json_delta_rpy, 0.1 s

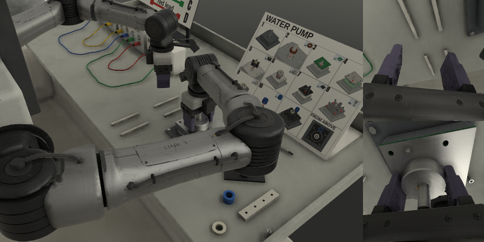R 530 -32 65, 0 0 -100, 100 1 0, 59. L 520 139 126, 0 1 -100, -50 -87 0, 61. Base. Camera 31 -610 687, 47 62 -64, 80 -59 1

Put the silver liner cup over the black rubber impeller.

{"right": {"grip": 0.78}}
